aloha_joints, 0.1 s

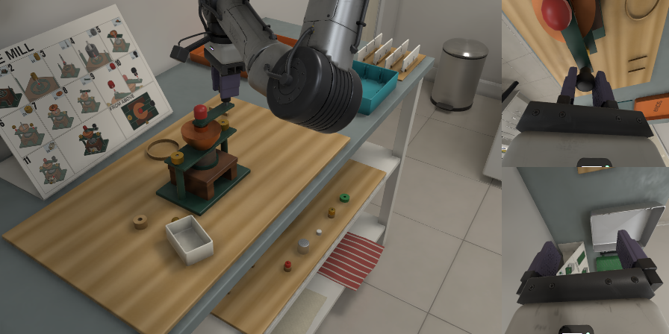R joints 49 24 -36 87 46 -115 35, 583 -213 1226, 0 0 -100, 0 100 0, 94. L joints 42 11 -117 131 31 -100 -86, 101 9 1055, 4 0 -100, -53 -85 -2, 28. Torso joints 633. Base. Camera 829 525 1526, -68 -42 -60, -53 85 0
[0.725, 0.198, -2.034, 2.285, 0.534, -1.750, -1.499, 0.30, 0.853, 0.413, -0.626, 1.520, 0.809, -2.010, 0.606, 1.00, 0.633, 0.000, 0.000, 0.000]

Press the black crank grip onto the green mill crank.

[0.724, 0.199, -2.036, 2.279, 0.531, -1.743, -1.501, 0.20, 0.853, 0.413, -0.626, 1.521, 0.809, -2.010, 0.606, 1.00, 0.633, 0.000, 0.000, 0.000]
